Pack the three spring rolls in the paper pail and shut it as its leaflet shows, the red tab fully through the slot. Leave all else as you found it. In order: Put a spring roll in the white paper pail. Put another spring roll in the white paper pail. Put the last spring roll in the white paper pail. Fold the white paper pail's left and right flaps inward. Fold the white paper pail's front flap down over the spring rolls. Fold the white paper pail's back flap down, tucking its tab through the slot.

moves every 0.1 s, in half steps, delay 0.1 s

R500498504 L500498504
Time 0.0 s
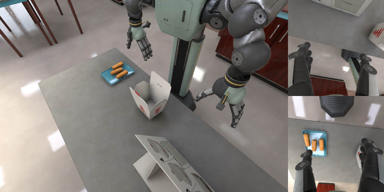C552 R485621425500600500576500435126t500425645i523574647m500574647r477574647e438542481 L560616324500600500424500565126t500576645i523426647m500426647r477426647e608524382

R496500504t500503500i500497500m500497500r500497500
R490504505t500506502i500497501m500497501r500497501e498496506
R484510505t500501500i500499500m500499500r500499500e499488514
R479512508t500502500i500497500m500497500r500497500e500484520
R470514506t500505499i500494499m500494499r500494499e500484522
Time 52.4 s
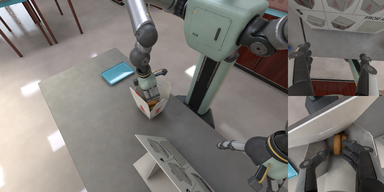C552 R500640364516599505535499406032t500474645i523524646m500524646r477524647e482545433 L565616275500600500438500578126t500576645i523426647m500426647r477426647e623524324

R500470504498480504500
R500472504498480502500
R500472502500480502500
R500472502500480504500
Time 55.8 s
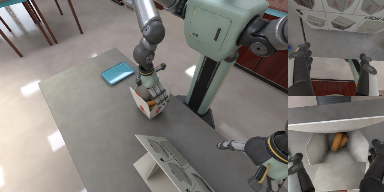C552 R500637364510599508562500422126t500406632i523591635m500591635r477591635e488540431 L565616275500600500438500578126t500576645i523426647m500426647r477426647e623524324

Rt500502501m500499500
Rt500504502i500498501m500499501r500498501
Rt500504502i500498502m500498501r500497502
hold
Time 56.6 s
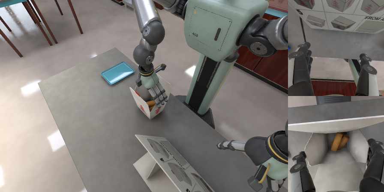C552 R500638364510599508562500422126t500413637i523585639m500586638r477587638e488541431 L565616275500600500438500578126t500576645i523426647m500426647r477426647e623524324

Rt500502501i500499501m500498501
Rm500499501
Rr500498501
hold
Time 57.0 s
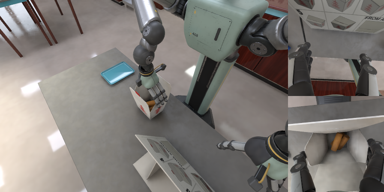C552 R500638364510599508562500422126t500414638i523584640m500585639r477586639e488541431 L565616275500600500438500578126t500576645i523426647m500426647r477426647e623524324

Rt500501501m500499501
hold
Rt500501501i500499501
Rt500502501i500498501m500498501r500498502
Rr500497502
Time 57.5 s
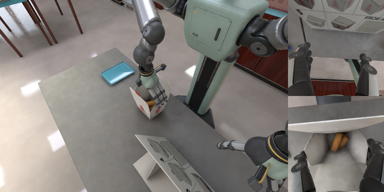C552 R500638364510599508562500422126t500415639i523584640m500585640r477585639e488541431 L565616275500600500438500578126t500576645i523426647m500426647r477426647e623524324

Rt500502501i500498501m500498501
R502498502
R502494502
R500492502
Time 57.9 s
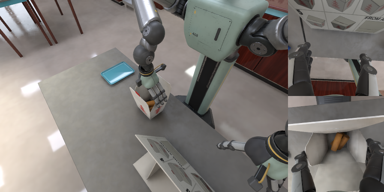C552 R500638363510599508562500422126t500417640i523582641m500583641r477583641e488540431 L565616275500600500438500578126t500576645i523426647m500426647r477426647e623524324

R500492502t500501501m500499501
R500492504r500499501
R498492504t500501501i500499501
R498494504t500502501i500498501m500498501r500498502
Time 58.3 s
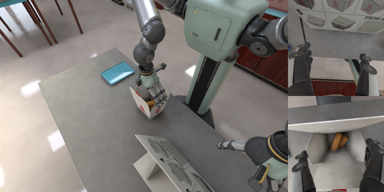C552 R500636363510599508562500422126t500417640i523582642m500583641r477583641e488540431 L565616275500600500438500578126t500576645i523426647m500426647r477426647e623524324

R498494502t500503501r500497501
Rt500503501i500498501m500497501r500497501
Rt500502501r500497501
hold
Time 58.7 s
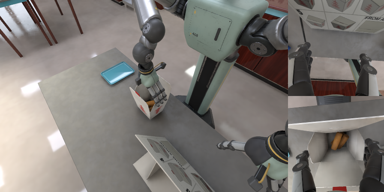C552 R500635363510599508562500422126t500420641i523580643m500580642r477580642e488540431 L565616275500600500438500578126t500576645i523426647m500426647r477426647e623524324

R500500504
R502502504
hold
Ri500499501m500500501r500499501
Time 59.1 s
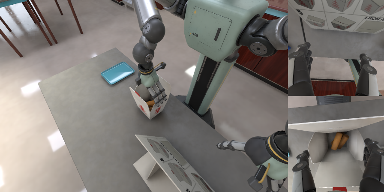C552 R500636363510599508562500422126t500420642i523579643m500579643r477580643e488540431 L565616275500600500438500578126t500576645i523426647m500426647r477426647e623524324

R500502504t500501501
R500504504m500499501
R500504504t500502501i500498501m500498501r500497501
R502504504t500503502m500497502r500497502
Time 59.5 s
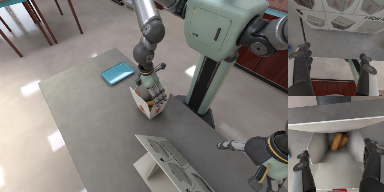C552 R500636364510599508562500422126t500420642i523578644m500580643r477580643e488540431 L565616275500600500438500578126t500576645i523426647m500426647r477426647e623524324

R502504504
R502506502i500498501m500498501
R500506502t500503501i500497501m500497501r500497501
R500506504t500503501m500497501r500497501
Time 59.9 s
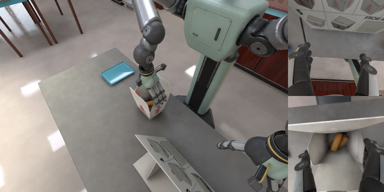C552 R500638363509599508562500422126t500422643i523577645m500577645r477578644e488541431 L565616275500600500438500578126t500576645i523426647m500426647r477426647e623524324

R500504504i500498501
Rt500503502i500498502m500497502r500497502
Ri500498502
Rt500503502i500497502
